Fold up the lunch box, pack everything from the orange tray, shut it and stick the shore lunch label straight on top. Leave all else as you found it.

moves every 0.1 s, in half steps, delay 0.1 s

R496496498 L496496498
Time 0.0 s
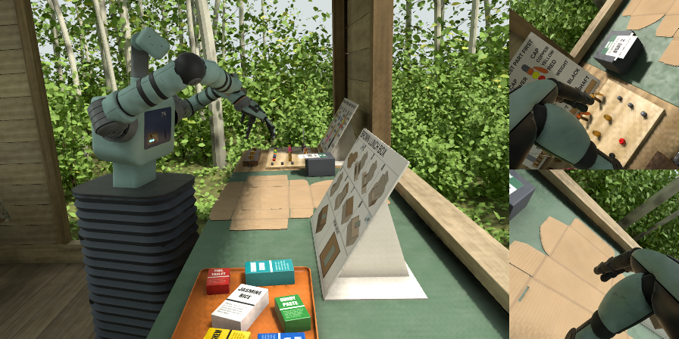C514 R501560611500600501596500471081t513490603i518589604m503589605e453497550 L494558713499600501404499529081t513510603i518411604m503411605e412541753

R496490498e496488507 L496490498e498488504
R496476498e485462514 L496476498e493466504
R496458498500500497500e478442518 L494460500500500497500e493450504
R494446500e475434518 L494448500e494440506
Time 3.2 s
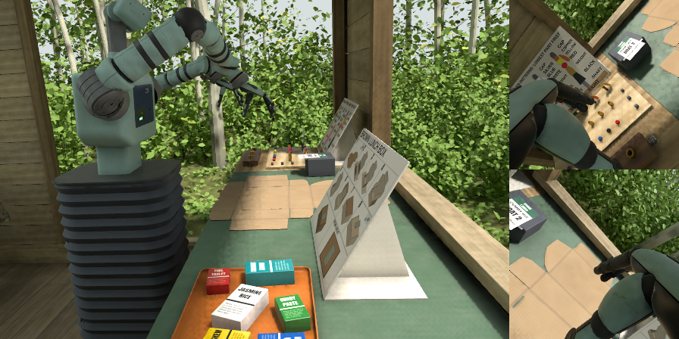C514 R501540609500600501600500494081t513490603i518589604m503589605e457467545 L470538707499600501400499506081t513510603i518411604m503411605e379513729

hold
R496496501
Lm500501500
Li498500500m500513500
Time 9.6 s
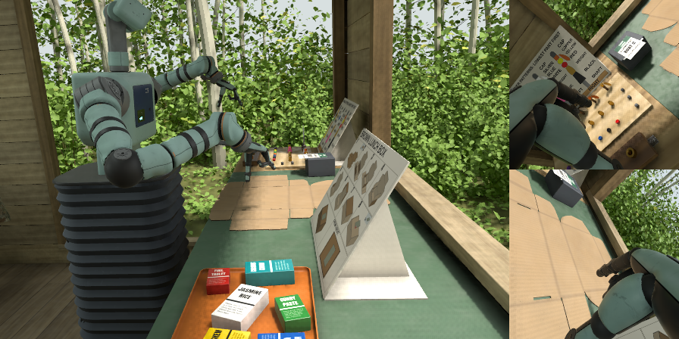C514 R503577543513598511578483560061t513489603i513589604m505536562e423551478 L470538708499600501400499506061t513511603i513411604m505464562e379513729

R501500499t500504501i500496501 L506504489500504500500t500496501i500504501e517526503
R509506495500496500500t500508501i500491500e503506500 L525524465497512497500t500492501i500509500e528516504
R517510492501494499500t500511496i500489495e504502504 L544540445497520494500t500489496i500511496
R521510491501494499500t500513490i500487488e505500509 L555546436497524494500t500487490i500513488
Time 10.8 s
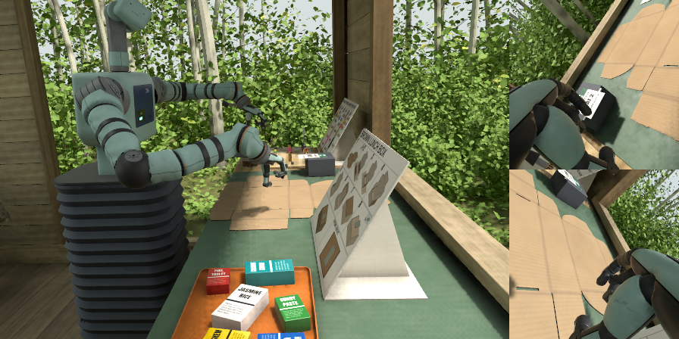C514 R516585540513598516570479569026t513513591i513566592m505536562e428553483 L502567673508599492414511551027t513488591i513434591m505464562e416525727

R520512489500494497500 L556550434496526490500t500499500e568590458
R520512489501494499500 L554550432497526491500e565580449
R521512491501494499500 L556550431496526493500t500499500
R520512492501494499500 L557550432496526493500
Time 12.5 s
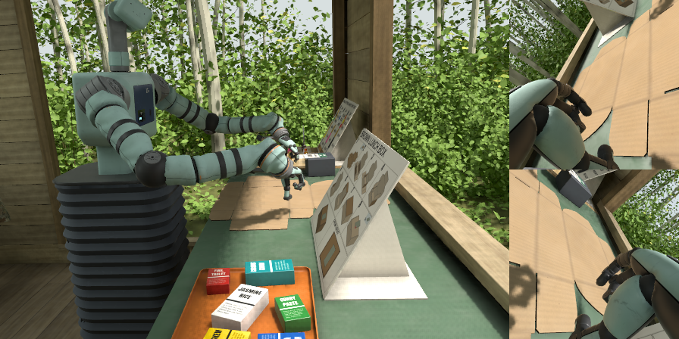C514 R528593536514597519561476575026t513513591i513566592m505536562e436555491 L532593639514597481447524581026t513487590i513434591m505464562e447554696

L497496500
hold
hold
R506530497500506500500 L507526496500494500500
R513560493500514500500 L517554492500490500500
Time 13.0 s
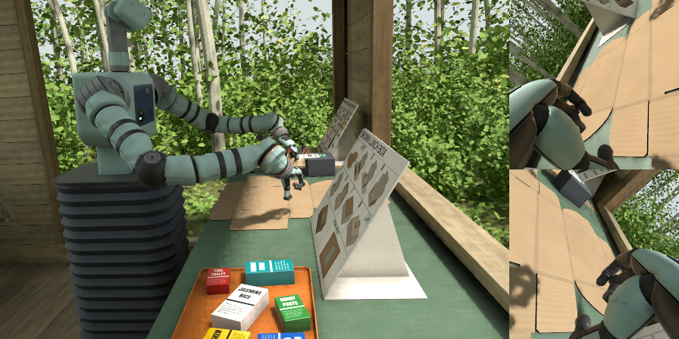C514 R528593536514597519562476575026t513513591i513566592m505536562e436555491 L532594639514597481446524581026t513487590i513434591m505464562e447554696

R513564496500514500500 L517560492500490500500
R509554497499510499500 L511554495500492500500
R501540501 L506540497
R497526506 L500526497
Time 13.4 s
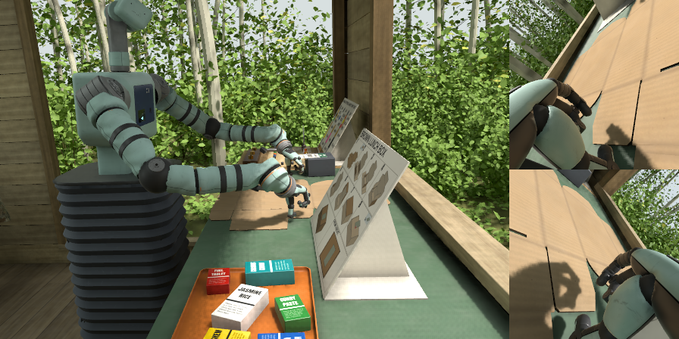C514 R531608535516597518568476569026t513513591i513566592m505536562e436561497 L536608638514597481441524577026t513487590i513434591m505464562e448560688

R498512510 L496512493
R500500514 L495502486
R500500517 L496498482
R500500517 L499496482
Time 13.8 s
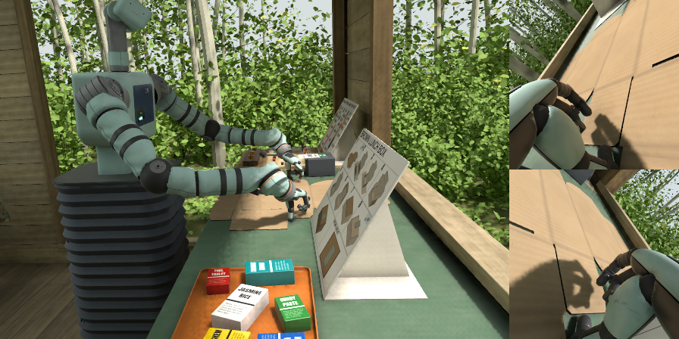C514 R531609537516597518568476569026t512513590i513566592m505536562e436561498 L535610635515597481441524577026t513487590i513434591m505464562e448560687

R498502513t502501500
R498502510t504502500 L499498490
R500502508 Lt504498500
Rt506503500 Lt505497499
Rt507503500 Lt506497499
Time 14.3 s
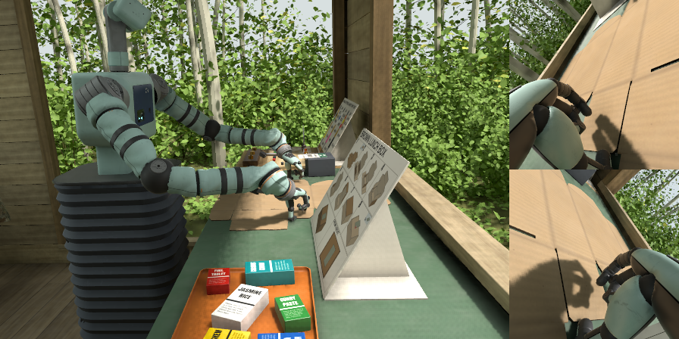C514 R531609538516597517568477570027t510511591i513566592m505536562e437561498 L535609634514597482441523578028t509489591i513434591m505464562e448560686

Lt507496499
R500500508504502499500t508504499 L500496492497500497500t507496499
R500496508506502497500t508504499 L500494492494498497500t508496499
R498490510507500493500t509505499 L499488490493498496500
R497482511509500492500 L497480489490500493500t509495498
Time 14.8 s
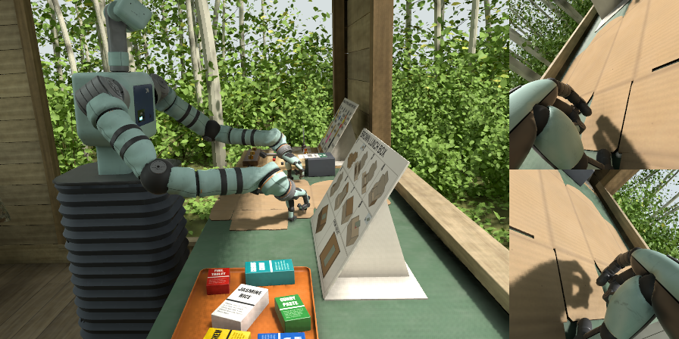C514 R531609538518597519567474569028t510511591i513566592m505536562e436562498 L536609634516597480442526577028t510489591i513434591m505464562e447561687

R497470514510502490500t509506498 L496470487490500493500
R498462518510502490500t510506497 L495464483489498494500t510494497
R498458524510500493500t511507497 L495460477489498494500
R498460530509500495500t511507497 L495462472489500494500t511494497
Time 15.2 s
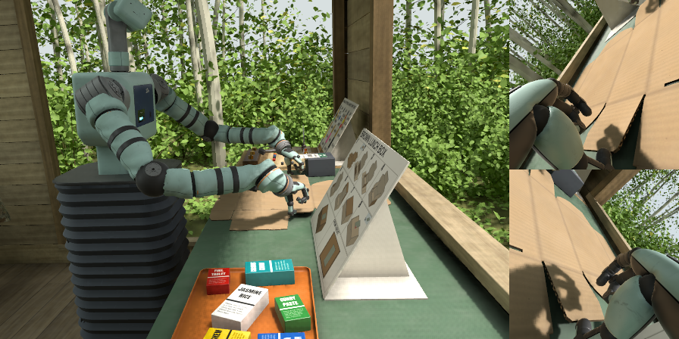C514 R531601539524594524565466568026t511512591i513566592m505536562e434562496 L536601633521594474443534575026t511487590i513434591m505464562e446561689

R500468535509502495500t511506497 L497470470490500495500t511495498
R502480531 L499482473494498497500
R503496509501502501500t510502499 L502496493501498501500t508500500
R500512486496500507500t508499501 L501512516506498506500t506502501
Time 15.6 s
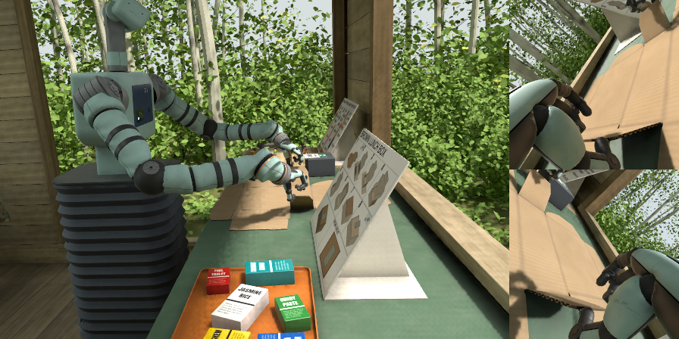C514 R531595542525593527565463566019t517519587i513566592m505536562e434561495 L536595630523593472444536575020t517481588i513434591m505464562e447560690

R496534473491500508500t505497502 L501534530508498509500t504504502
R494552470491502508500t502496502 L499550534510500507500t502504502
R493556481493502507500t501496502 L497554523508500506500t501504502
R494546494t500496502 L497548508t500503501
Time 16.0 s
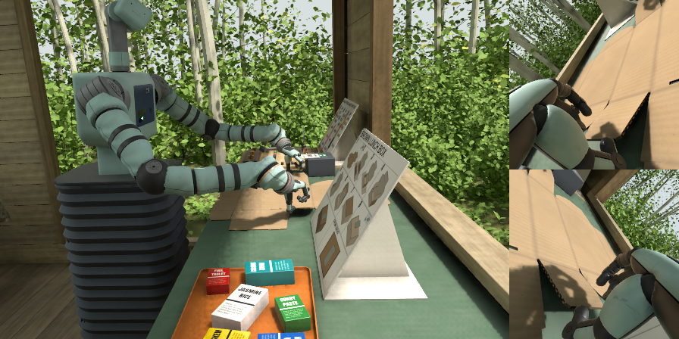C514 R531604536519596522567471568023t520516589i513566592m505536562e434561495 L536604636518596477442529576023t519485590i513434591m505464562e447560690

R498524510t499497502 L497526491t499503501
R501504521501500499500t495498501 L496506479500500497500t496501501
R498498516 L496498484t495500500
Rt495500500 L497498494499500499500t495500500
